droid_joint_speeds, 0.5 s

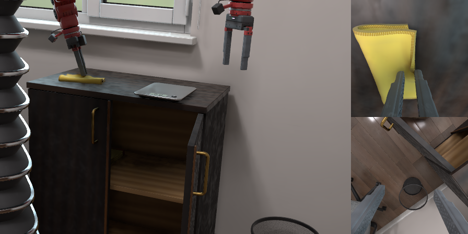R joints 21 35 -33 -8 16 -21 37, 597 40 947, 0 0 -100, 0 100 0, 80. L joints 55 22 12 0 27 -26 -117, 333 653 813, 26 -16 -95, 51 86 0, 16. Torso joints 791. Camera -187 -1064 1144, 46 85 -27, 89 -46 7

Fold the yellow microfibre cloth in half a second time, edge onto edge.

[0.00, 0.00, 0.00, 0.00, 0.00, 0.00, 0.00, 0.00, -0.37, 0.15, 0.33, -0.20, 0.03, 0.10, 0.13, 0.73, 0.000]
